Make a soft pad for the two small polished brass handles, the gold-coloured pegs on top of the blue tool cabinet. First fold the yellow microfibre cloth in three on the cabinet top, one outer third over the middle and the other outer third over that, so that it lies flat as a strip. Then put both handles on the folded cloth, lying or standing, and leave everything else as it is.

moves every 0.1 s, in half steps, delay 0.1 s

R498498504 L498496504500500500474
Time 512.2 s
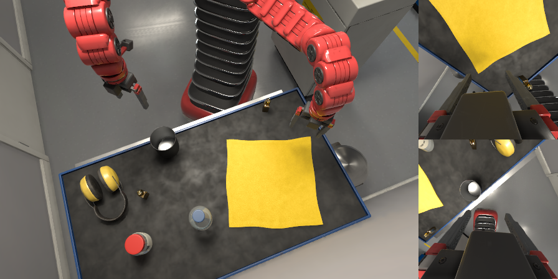C571 R442682344500600500409500541080e436608394 L578713331500600500409500541080e566651378

L500498504498498500500
L506500504494494500500e515508511
L516506505488488503500
L527512508480480505473
L535526513474472506500
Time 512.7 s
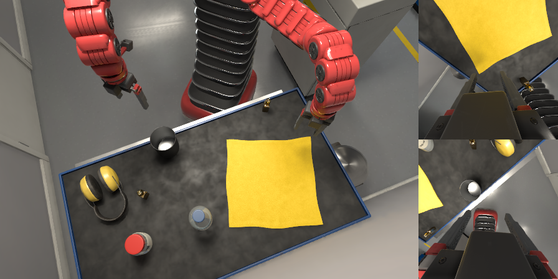C571 R442682344500600500409500541080e436608393 L579714330499600496407501538047e568651380

L541544515470468506500e583562588
L543566517467464509500
R500498504 L542582519465464511500
Re500502496 L537592517465464509500e537602597
L535592513466466507500e521598589
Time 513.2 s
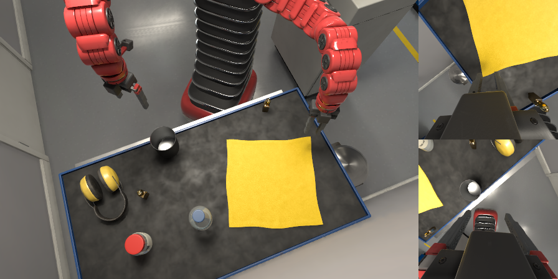C571 R442682344500600500409500541080e436608393 L588726333498597475401502514028e583663398

R498498504 L527588508472474506500
L521582506482484503500
L512572505
L504556504
L500538502
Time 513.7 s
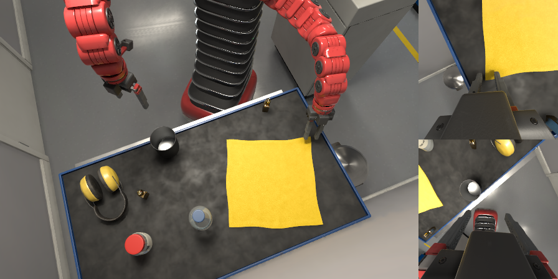C571 R442682344500600500409500541080e436608393 L593744334500593463400500500028e585679410

L498520504
R498496504
hold
hold
hold
hold
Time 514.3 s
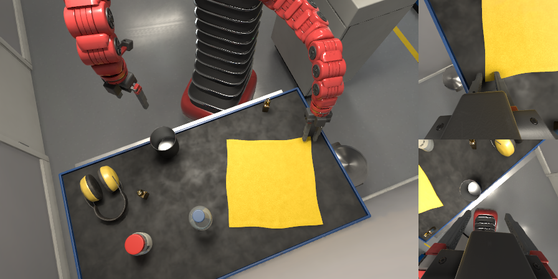C571 R442682344500600500409500541080e436608393 L593748334500592462400500500028e583682410

hold
L500496504
L498494506
hold
L498496504498500500500
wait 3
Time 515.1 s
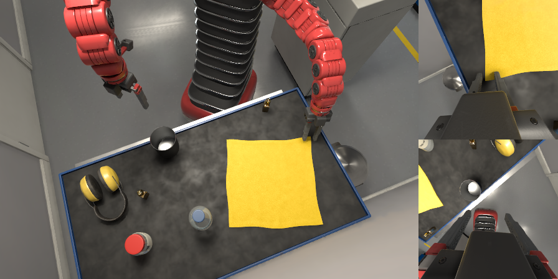C571 R442682344500600500409500541080e436608393 L593748335500592461400500499028e584682411

hold
L500498502
L498500502500500500493
L494500502
L490498501500500500485
L490498501
L488500501500500500494
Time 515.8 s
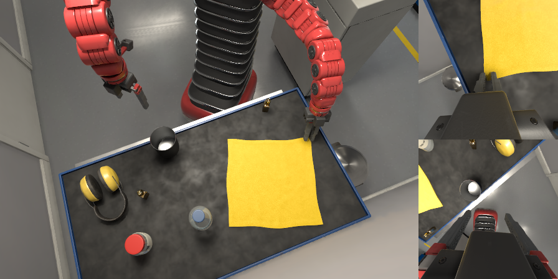C571 R442682344500600500409500541080e436608393 L592748335500592461400500499013e583682411

L488502503
L488502503
L488502503
L490502501500500500495
L492502501
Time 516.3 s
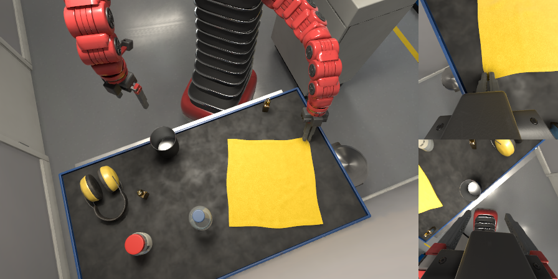C571 R442682344500600500409500541080e437608393 L590748335500592461400500499003e583682411

hold
hold
L498496500500500500500
L494492494
L485484487
L470468476500502502500
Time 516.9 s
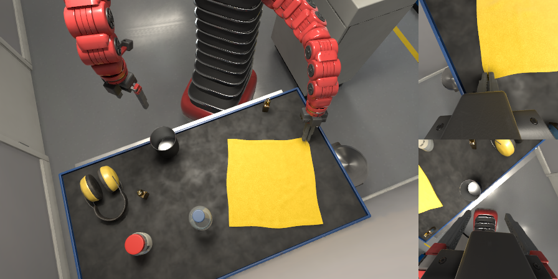C571 R442682344500600500409500541080e437608393 L589748334501592462400500499003e582682411

L456454469
L435444461502502502500
L418446456504500502500
L402452455506500502500
L395462462506500500500
